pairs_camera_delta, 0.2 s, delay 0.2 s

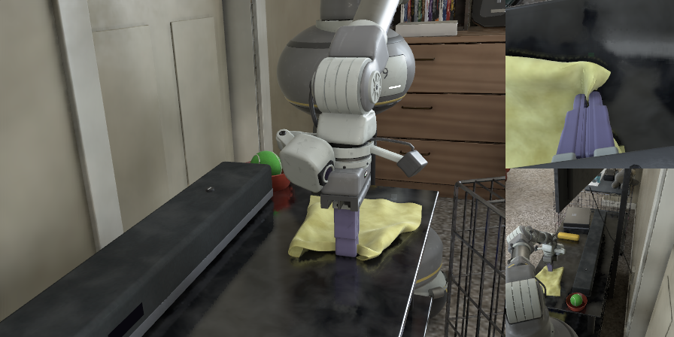R 132 107 713, 6 95 32, -37 32 -87, 3. Camera 351, -6 -95 -32

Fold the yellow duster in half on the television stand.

position x=+3 y=-45 z=+0 rotation rx=-1.0 ry=-0.1 rz=+0.7 grip=-1
